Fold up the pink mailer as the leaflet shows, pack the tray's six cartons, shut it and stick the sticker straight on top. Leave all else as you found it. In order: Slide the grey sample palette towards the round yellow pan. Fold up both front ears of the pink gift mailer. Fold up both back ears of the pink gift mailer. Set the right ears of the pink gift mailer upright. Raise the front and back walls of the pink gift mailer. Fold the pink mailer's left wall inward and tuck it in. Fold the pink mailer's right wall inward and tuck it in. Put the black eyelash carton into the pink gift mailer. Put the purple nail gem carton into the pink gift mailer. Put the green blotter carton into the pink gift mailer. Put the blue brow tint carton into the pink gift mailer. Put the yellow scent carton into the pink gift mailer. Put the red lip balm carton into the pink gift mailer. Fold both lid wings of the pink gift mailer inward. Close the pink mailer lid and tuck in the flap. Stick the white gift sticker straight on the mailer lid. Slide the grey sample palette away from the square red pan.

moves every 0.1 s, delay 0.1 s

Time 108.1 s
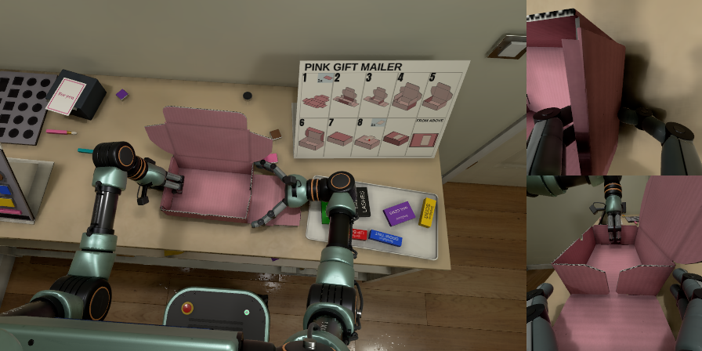C570 R498736326405532506507501600126t500409634i512586638m488586638e535691250 L436747333537593497408537510009t500513629i512487630m488487630e408694255

R510451499501500497500t500492493i500512492 Li500502499m500502499
R497451499501500493500
R486456499502501486500 L498498499t500499500
R479464498503502479500i500503498
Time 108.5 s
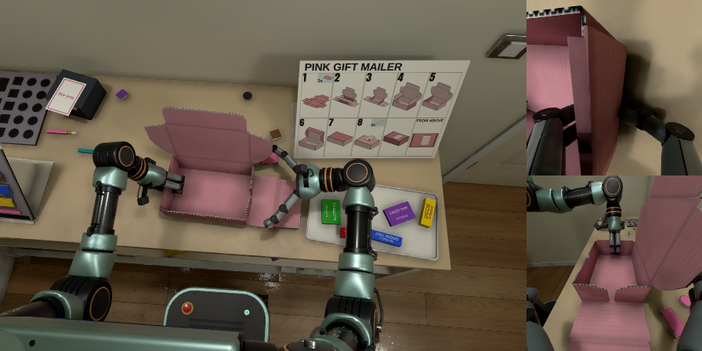C570 R502716326408539507507499600126t500398626i512599631m488602629e543689244 L436747333537593497408537510010t500513629i512487629m488487630e408694255

R474468498504502474500 L498498499i500501500
R474471497505502472500i500503498 Lt500498499m500501500
R482479498503502480500 L499498500
R492490499501501491500
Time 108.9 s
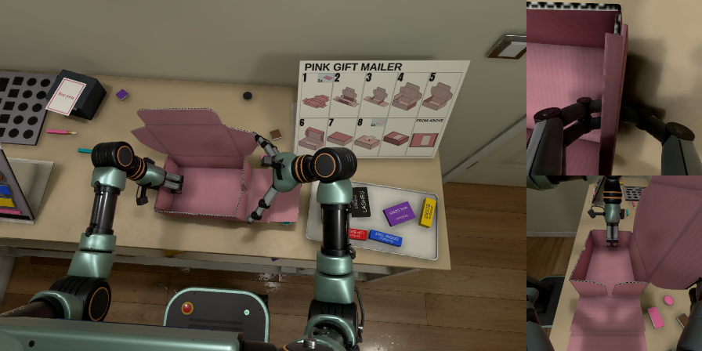C570 R493704326429569513509490599126t500398626i512603628m488602629e535692244 L435747333537593497408537510010t500514630i512488630m488487630e407694255

hold
hold
Ri500499501 Lt500497498
Rt500502502i500497503m500498501
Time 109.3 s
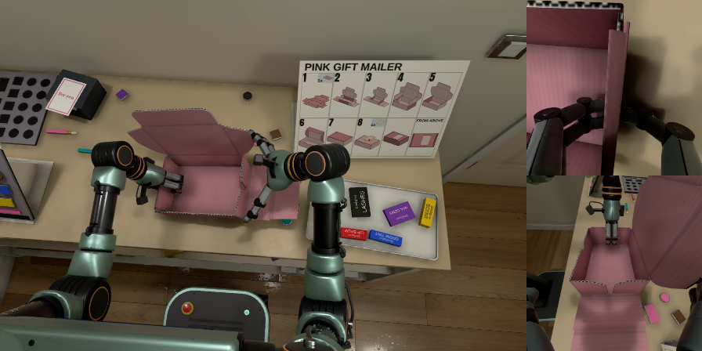C570 R492703326432572514509490599126t500398626i512604628m488602629e531693245 L436746333537593497408537510010t500514630i512488630m488487630e407694255

Rt500509508i500489509m500491507
Rt500518515i500479515m500481513 L499499499
Rt500522516i500479514m500478514
Rt500519513i500480512m500480512
